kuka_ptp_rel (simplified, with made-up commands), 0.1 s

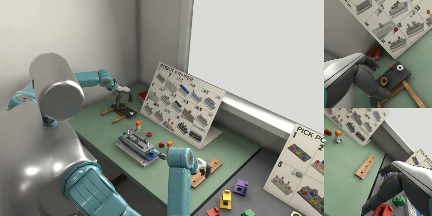R joints 36 35 -14 130 30 -104 33, 488 -255 108, 0 0 -100, 100 0 0, 96, tips 15 -12 123, 21 106 124, 4 106 125. L joints 78 57 -72 79 60 -53 32, 638 403 53, 0 0 -100, -100 -8 0, 76, tips 15 -1 125, 21 -92 125, 4 -92 125. Torso joints 232. Base. Camera -133 -734 970, 56 60 -57, 75 -67 3

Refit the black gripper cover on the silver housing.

L: PTP_REL {A1 -0.95, A2 -0.16, A3 -0.13, A4 -0.16, A5 -0.79, A6 0.90, A7 0.71}
L: GRIP(71.1)
L: SET_index({index_x 0.0, index_y 1.1, index_z 0.0})
L: SET_middle({middle_x 0.0, middle_y 1.5, middle_z -0.1})
